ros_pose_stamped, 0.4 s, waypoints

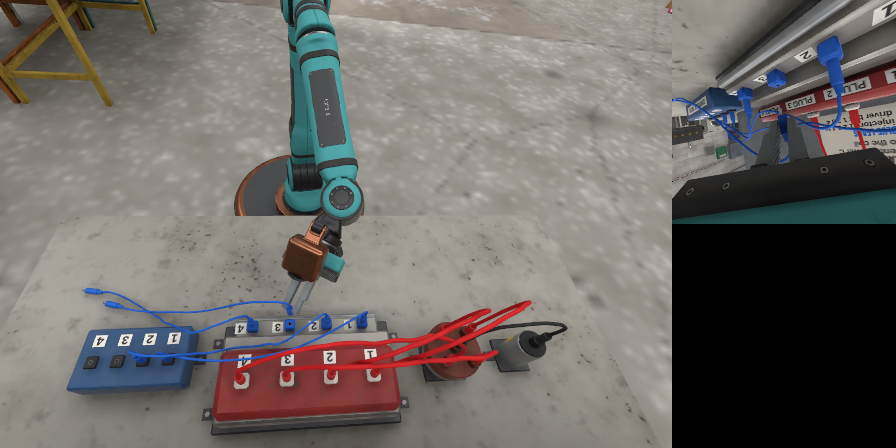R 667 -286 130, 54 -72 -45, 80 60 -1, 11. Base. Camera 892 -355 720, -50 32 -81, 44 89 8
pose: {position: {x: 0.6666, y: -0.2862, z: 0.1303}, orientation: {x: 0.377, y: 0.762, z: -0.237, w: 0.470}}
gripper: {position: 0.0113}
base: {forward: 0.0000, left: 0.0000, turn_left: 0.000}

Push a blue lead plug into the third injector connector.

pose: {position: {x: 0.6722, y: -0.2895, z: 0.1068}, orientation: {x: 0.361, y: 0.759, z: -0.234, w: 0.489}}
gripper: {position: 0.0000}
base: {forward: 0.0002, left: 0.0000, turn_left: 0.000}
